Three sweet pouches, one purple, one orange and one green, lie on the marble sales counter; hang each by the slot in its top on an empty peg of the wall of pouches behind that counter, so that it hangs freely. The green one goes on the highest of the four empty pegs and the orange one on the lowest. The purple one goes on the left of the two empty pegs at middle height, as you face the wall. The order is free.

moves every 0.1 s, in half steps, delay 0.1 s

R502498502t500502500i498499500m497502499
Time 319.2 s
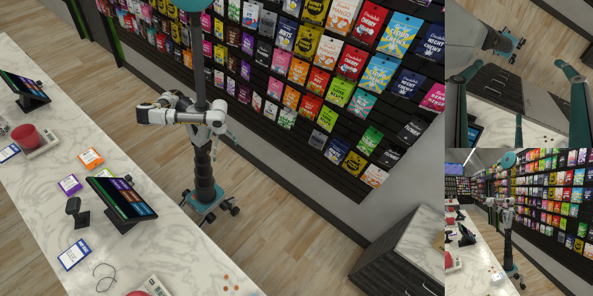C552 R504802491500600500570500428175t500404700i583548700m417548700e416737489

Rt500505499i496498499m490506495
Rt500506499i496498499
Rt500508500i494497500
R502500502i495497500
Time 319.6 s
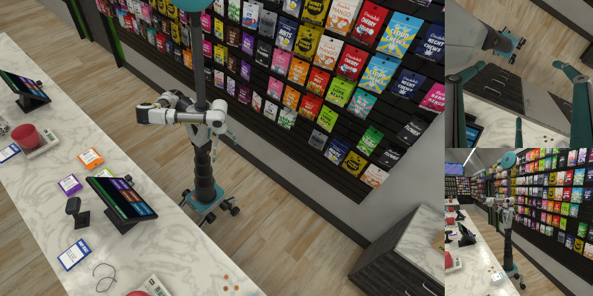C552 R504802491500600500570500428175t500412699i578545699m407553695e416737489

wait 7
R503498504
hold
hold
hold
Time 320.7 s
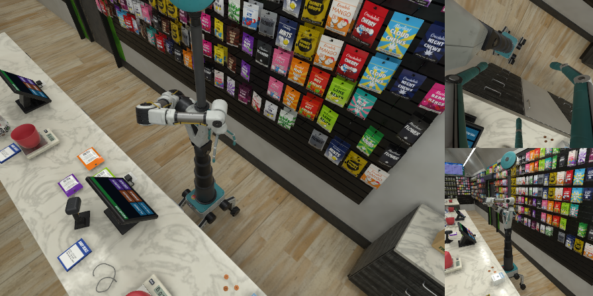C552 R504802491500600500570500428173t500414699i574543699m407554695e416737489

R487504472500506500500e485480517
R469510441498512502500e467478522
R439516409498518502500e447490522
R414518398496524503500e430510515
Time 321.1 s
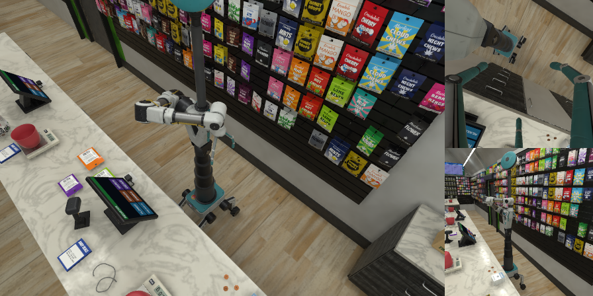C552 R500804483499600500566500425173t500414699i574543699m407554695e412735492

R386522409494528503500e408518521
R363522429493532505500e392516534
R348524460493534505500e381512552
R342524482491536508500
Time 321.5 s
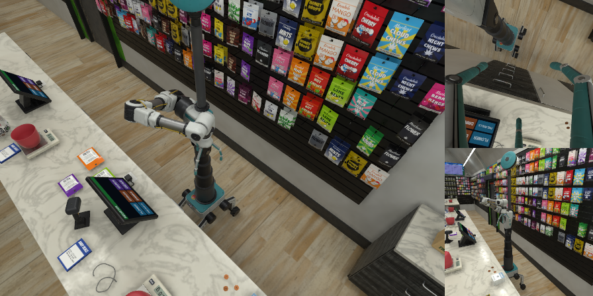C552 R478808470497600497552499414173t500414699i574543699m407554695e395738496

R339524497489540508500
R339526507488542510500
R340526515484544511500
R343528520482546511500e401502605
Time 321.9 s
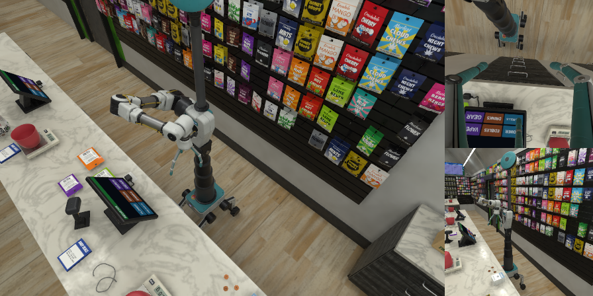C552 R450813469492599492530494405173t500414699i574543699m407554695e375740510

R344528526480548512500e407500614
R347528532478552512500e416502619
R354528537475554511500e419518616
R365530539473556509500e427528615
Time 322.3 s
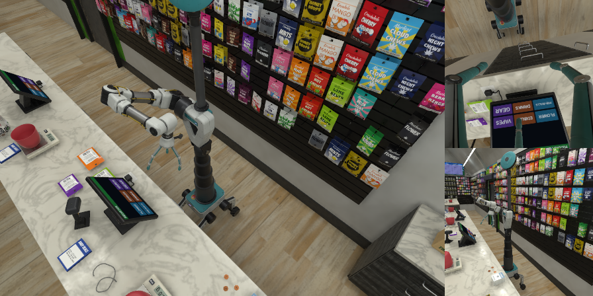C552 R423817473482597482502482402173t500414699i574543699m407554695e359740530

R375526531473556507500e438532607
R384520519470556505500
R389514506472556501500
R390516500473556499500
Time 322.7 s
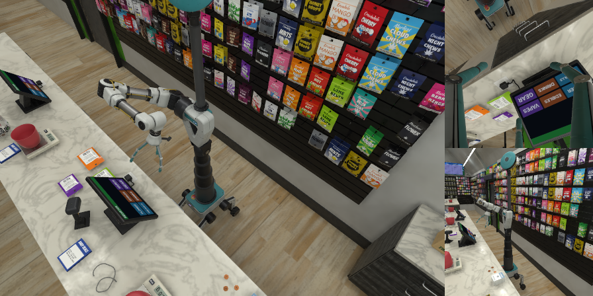C552 R401821477473593474471466411173t500414699i574543699m407554695e350745547

R379526506477556494500
R365538516478556490500
R355546530481556485500e461574643
R350550537484556480500e473574643
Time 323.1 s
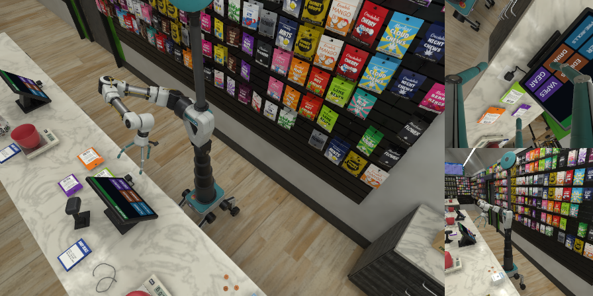C552 R378827479469591472442458430173t500415699i574543699m407554695e343755566

R348546524490554477500e483570619
R344544504494550477500e491560585
R347548483500548476500
R354556468502544475500
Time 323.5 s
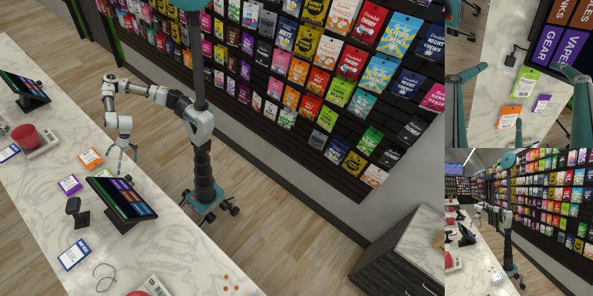C552 R352835481474594476418466453173t500415699i574543699m407554695e341765581

R375564460504538477500
R394576454507534481500i502507500
R426566452506524487500i500501500
R454550462504518491500
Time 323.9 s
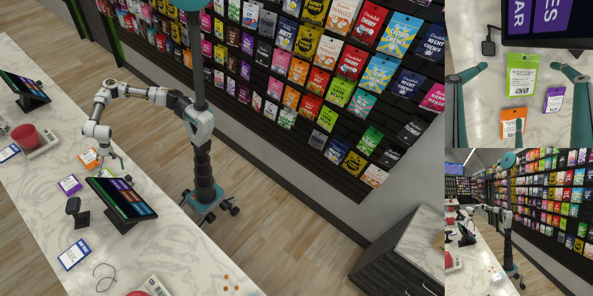C552 R333848475483597484407479471173t500415699i574544699m407554695e339772575

R480528479
hold
hold
hold
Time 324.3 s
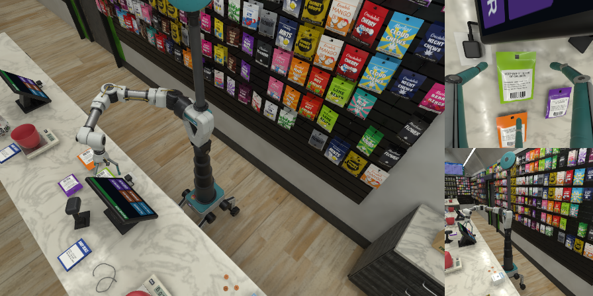C552 R330851472484598486405481474173t500415699i573543699m407554695e339774571

hold
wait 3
R504496499
R506494497
hold
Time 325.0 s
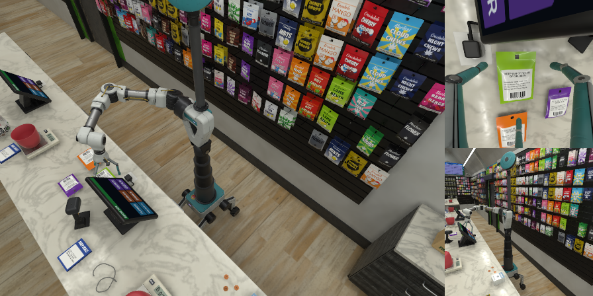C552 R330851472484598485405481474173t500415699i573543699m407554695e339774571

hold
hold
hold
R498512498506500491500
R491526496511500482500
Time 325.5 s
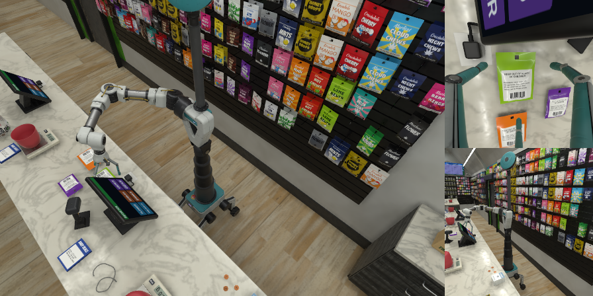C552 R330851472485598486405482474173t500415699i573543699m407554695e339774571

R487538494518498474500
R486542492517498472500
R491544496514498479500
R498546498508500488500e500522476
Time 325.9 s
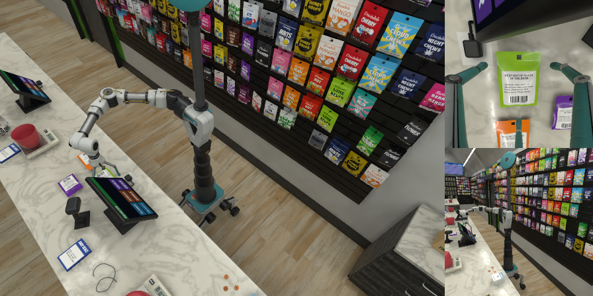C552 R328859471500600496404499472173t500415699i573543699m407554695e338779563

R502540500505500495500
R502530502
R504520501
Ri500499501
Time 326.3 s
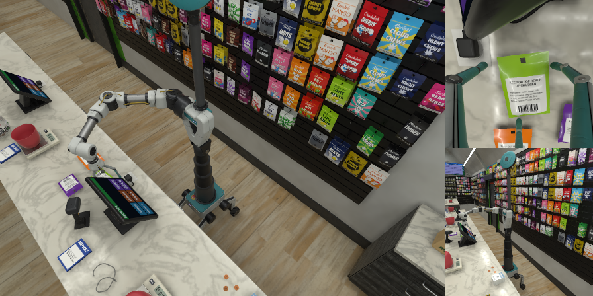C552 R328865472503600498404502472173t500415699i574543699m406554694e338781561

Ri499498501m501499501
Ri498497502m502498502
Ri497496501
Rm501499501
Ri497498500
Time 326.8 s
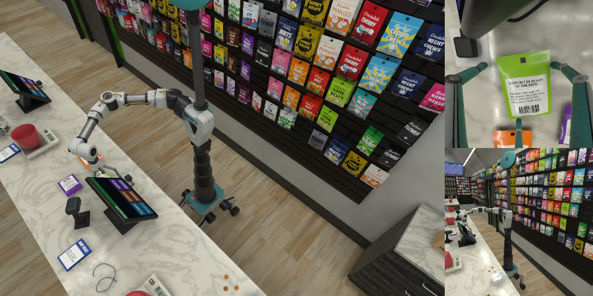C552 R328865472503600498404502472173t500415699i574542700m407554695e338781561

Ri497500500
R500498498500496500500i497502500
R491498494498488500500i497503500m501500500
R484498491498480500500i499502500
R480496489498476500500i502500500m499501499
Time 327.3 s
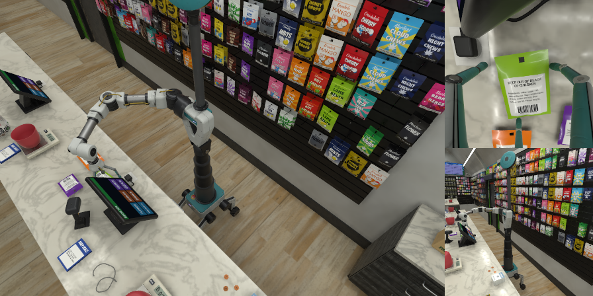C552 R327865471503600498405502469171t500415699i571544700m407554696e338781560

R484498493500480500500
R491496496i502499500
R498498498
hold
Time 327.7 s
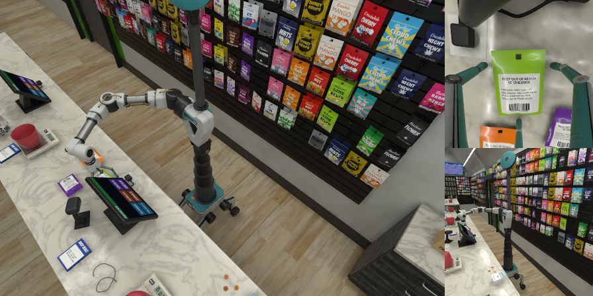C552 R324865470503600498409502459173t500415699i574543700m406554695e339782559

hold
hold
Rt500508502i493496502m506496503
hold
Rt500508502i493496502m507496504
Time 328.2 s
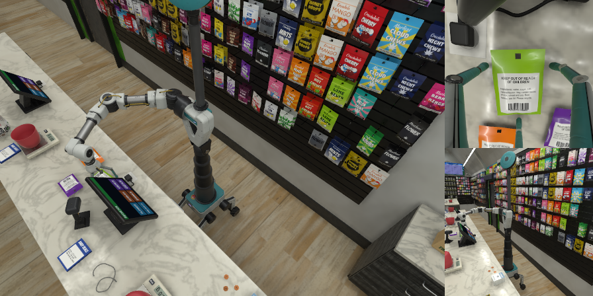C552 R324865470503600498409502459161t500421701i569540701m411551697e339782559

Rt500508501i493496501m507496503
Rt500508501i493496501m507496503
Rt500508501i493496501m507496503
Rt500508501i493495501m507496503
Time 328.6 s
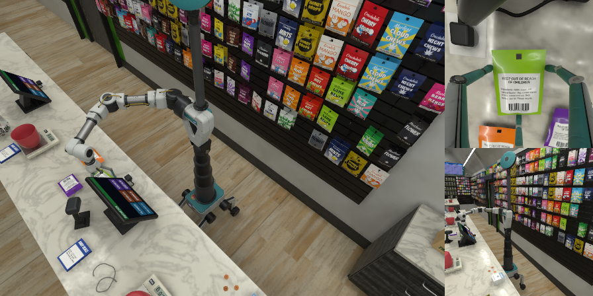C552 R324865470503600498409502459145t500430702i562537702m418547700e339782559

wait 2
R499474504
R494448511
R496410521498502500500t500504500i493495501
R506384535494504501500
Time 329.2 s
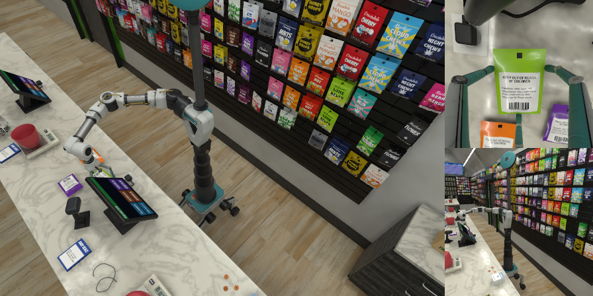C552 R323859471503600497409502459143t500431702i562536702m419547701e339779561

R531364547488510500500
R556358561484516501500
R584362570480520500500e510460620
R605372572477522498500e516466623
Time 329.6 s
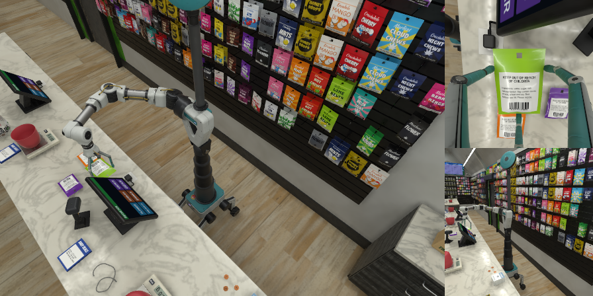C552 R329836480501599488406497467142t500431702i561535702m419547701e339771576

R621384574475522496500e523476624
R627394574475524494500
R631396572472526493500
R634396565470526491500
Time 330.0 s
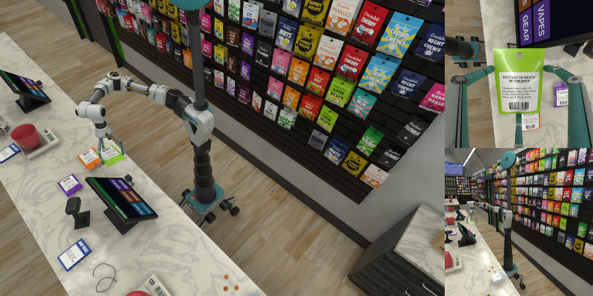C552 R349817491500596473402495481141t500432702i560535703m420546701e343768597

R634390545470526489500
R633388518469526487500
R624386477467526488500e512464510
R613388441467526486500e504448477
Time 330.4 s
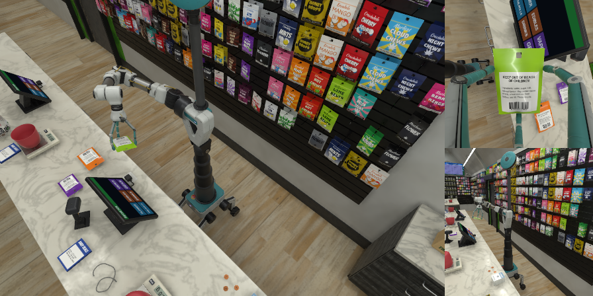C552 R371799495499589455400498497141t500432702i560534703m420546701e347765606

R597396407467526486500
R583404385467524484500
R570410369464524482500
R562414363464522482500e499446417
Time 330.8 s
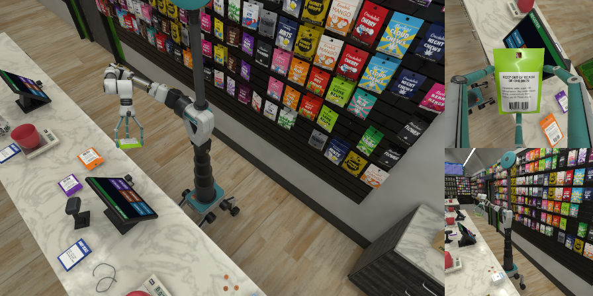C552 R385781477498579439401507512140t500432702i560534703m420546701e346753593

R560416361464522482500e505444416
R558416361466520482500
R558416361466518482500
R558418361466516482500
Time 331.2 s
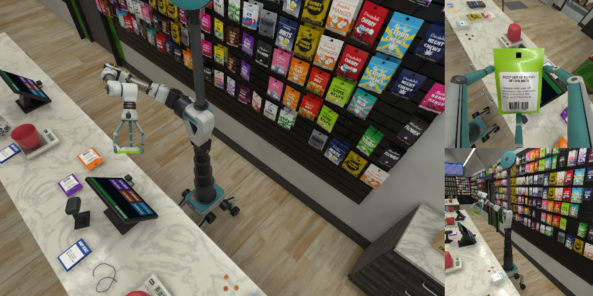C552 R395767452498566425405521521140t500432702i559534703m420546701e348743575

R558418359468516481500e526452406
R560418361468514481500
R560418361470512483500
R559420363473510485500
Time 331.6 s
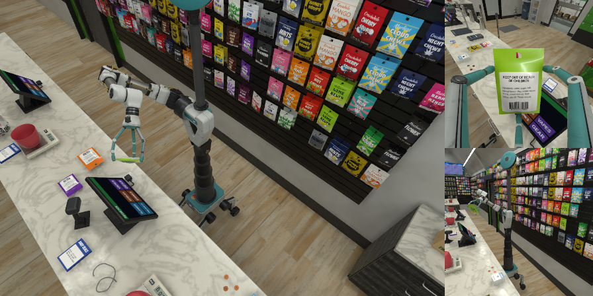C552 R404752428498553415410536524140t500432702i559534703m420546701e353734557

R550428375477510488500
R544438394482508489500e543472425
R531458433
hold
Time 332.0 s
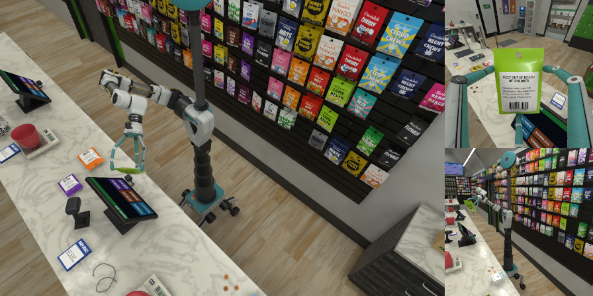C552 R412741408497544410414544525140t500432702i559534703m420546701e361728542

hold
R500496502
hold
hold
